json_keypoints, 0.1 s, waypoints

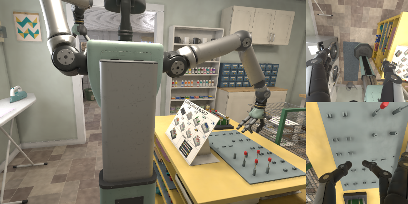R 84 -803 986, 1 2 -100, 1 100 2, 25, tips 0 -22 145, 23 102 129, 0 21 147, -23 102 129. L 505 222 1436, 0 0 -100, 0 -100 0, 126, tips 0 76 145, 23 -74 147, 0 -74 147, -23 -74 147. Base. Camera -777 45 1432, 94 -22 -26, -22 -97 3
{"right": {"points": [82.7, -805.9, 1106.1, 83.5, -825.5, 985.6, 83.9, -780.6, 986.6], "thumb": [0.0, -21.9, 144.8], "index": [23.0, 102.5, 129.3], "middle": [0.0, 20.6, 146.8], "ring": [-23.0, 102.1, 129.2]}, "left": {"points": [504.8, 221.6, 1556.5, 504.5, 148.7, 1436.4, 504.6, 294.8, 1436.6], "thumb": [0.0, 75.7, 144.9], "index": [23.0, -74.1, 146.5], "middle": [0.0, -74.1, 146.5], "ring": [-23.0, -74.1, 146.5]}, "base": [0.0, 0.0, 0.000]}

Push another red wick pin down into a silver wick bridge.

{"right": {"points": [3.0, -760.6, 1104.0, 4.5, -780.6, 983.5, 4.9, -734.5, 984.6], "thumb": [0.0, -22.9, 144.7], "index": [23.0, 101.9, 129.8], "middle": [0.0, 21.3, 146.8], "ring": [-23.0, 102.1, 129.1]}, "left": {"points": [502.5, 222.3, 1557.4, 502.6, 149.3, 1437.4, 502.6, 295.4, 1437.4]}, "base": [-0.5, 0.2, 0.000]}
